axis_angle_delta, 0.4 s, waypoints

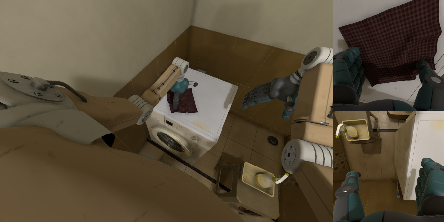R 639 -214 1049, 0 0 -100, 1 100 0, 156, tips 0 -96 181, 43 93 184, 14 93 184, -14 93 184, -43 93 184. L 596 262 882, 7 2 -100, -94 -34 -7, 147, tips 0 89 180, 43 -83 184, 14 -83 184, -14 -83 184, -43 -83 184. Camera 80 36 1554, 46 28 -84, 52 -85 0

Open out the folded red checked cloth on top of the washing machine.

right position: 0.0 0.0 0.0; thumb: 0.0 0.0 0.0; index: 0.0 0.0 0.0; middle: 0.0 0.0 0.0; ring: 0.0 0.0 0.0; little: 0.0 0.0 0.0
left position: 0.9 0.4 -0.3; rotation: 0.36 -0.93 0.10 1.2; gripper: 14.8; thumb: 0.0 -0.2 0.0; index: 0.0 -0.1 0.0; middle: 0.0 -0.1 0.0; ring: 0.0 -0.1 0.0; little: 0.0 -0.1 0.0
